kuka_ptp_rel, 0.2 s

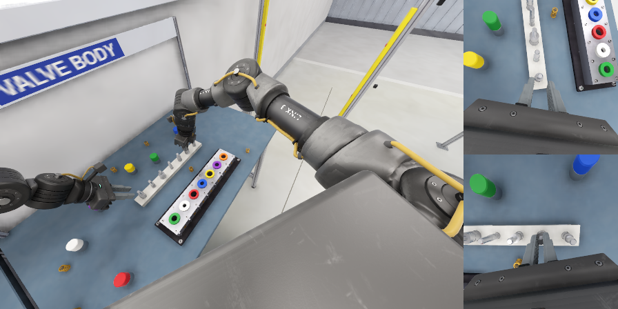R joints 91 0 -125 59 -44 12 -67, 663 -32 65, 19 19 -96, 71 -70 0, 11. L joints 94 49 -123 111 -32 2 -107, 500 223 100, 14 -50 -86, -96 -26 0, 26. Torso joints 831. Base. Camera 117 -31 658, 54 -26 -80, -43 -90 0

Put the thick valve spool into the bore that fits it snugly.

R: PTP_REL {A1 2.21, A2 0.84, A3 1.01, A4 2.59, A5 -1.32, A6 -0.02, A7 0.93}
R: GRIP(0.2)
L: PTP_REL {A1 0.02, A2 0.05, A3 -0.01, A4 0.13, A5 0.00, A6 -0.09, A7 0.02}
